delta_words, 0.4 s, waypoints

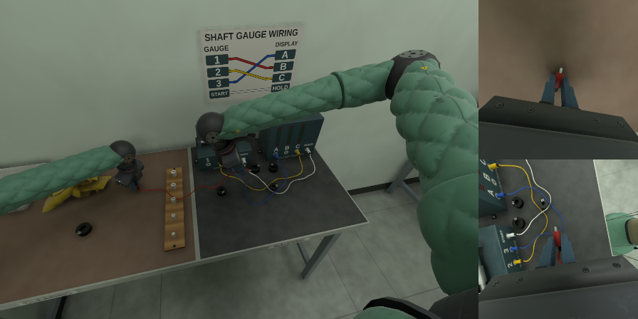R 14 532 488, 42 91 8, 20 0 -98, 12. L -444 714 559, -13 99 5, 29 -1 96, 13. Base. Camera 737, 0 70 71, 100 0 0

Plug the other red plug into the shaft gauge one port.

R right 56 up 6 away 18 ccw 21 close 12 L right 67 up 114 near 39 cw 11 close 13 B500500500
